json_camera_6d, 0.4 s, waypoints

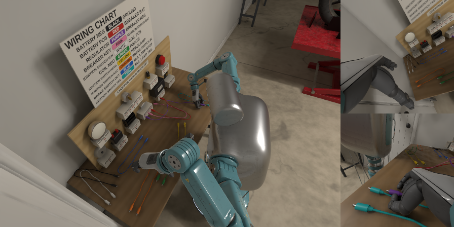R 240 -56 1473, 56 70 44, -47 71 -53, 11, tips 19 29 105, 17 65 108, 6 43 74. L -53 197 673, 6 62 78, 97 15 -20, 96, tips 15 12 123, 21 -106 124, 4 -106 125. Base. Camera 1927, -6 -62 -78
{"right": {"position": [0.240, -0.056, 1.473], "rotation": [0.684, -0.089, -0.724, -0.466, 0.710, -0.528], "gripper": 0.011, "thumb": [0.019, 0.029, 0.105], "index": [0.017, 0.065, 0.108], "middle": [0.006, 0.043, 0.074]}, "left": {"position": [-0.053, 0.197, 0.673], "rotation": [0.246, -0.768, 0.592, 0.967, 0.154, -0.202], "gripper": 0.096, "thumb": [0.015, 0.012, 0.123], "index": [0.021, -0.106, 0.124], "middle": [0.004, -0.106, 0.125]}, "base": [0.000, 0.000, 0.000]}

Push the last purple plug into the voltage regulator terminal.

{"right": {"position": [0.241, -0.054, 1.475], "rotation": [0.684, -0.090, -0.724, -0.466, 0.709, -0.529], "gripper": 0.009, "thumb": [0.017, 0.029, 0.107], "index": [0.018, 0.061, 0.108], "middle": [0.006, 0.044, 0.074]}, "left": {"position": [-0.053, 0.197, 0.673], "rotation": [0.246, -0.768, 0.592, 0.967, 0.154, -0.202], "gripper": 0.096, "thumb": [0.015, 0.012, 0.123], "index": [0.021, -0.106, 0.124], "middle": [0.004, -0.106, 0.125]}, "base": [0.000, 0.000, 0.000]}
